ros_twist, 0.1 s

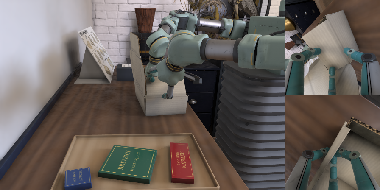R 541 -87 19, 3 -27 -96, -5 96 -27, 5, tips 0 -14 145, 5 6 141, -5 7 140. L 535 138 119, 8 -75 -66, -7 66 -75, 67, tips 0 42 147, 35 -22 146, -36 -22 146. Base. Camera 681 941 370, -8 -94 -34, -100 9 1

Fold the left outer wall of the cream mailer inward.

right_twist: {linear: {x: 0.000, y: 0.000, z: 0.000}, angular: {x: 0.00, y: 0.00, z: 0.00}}
right_gripper: {position: 0.008}
right_thumb: {thumb_x: 0.000, thumb_y: 0.000, thumb_z: 0.000}
right_index: {index_x: 0.000, index_y: 0.000, index_z: 0.000}
right_middle: {middle_x: 0.000, middle_y: 0.000, middle_z: 0.000}
left_twist: {linear: {x: 0.001, y: -0.008, z: -0.011}, angular: {x: 0.14, y: 0.03, z: 0.01}}
left_gripper: {position: 0.068}
left_thumb: {thumb_x: 0.000, thumb_y: 0.000, thumb_z: 0.000}
left_index: {index_x: 0.000, index_y: 0.000, index_z: 0.000}
left_middle: {middle_x: 0.000, middle_y: 0.000, middle_z: 0.000}
cmd_vel: {linear: {x: 0.000, y: 0.000}, angular: {z: 0.00}}
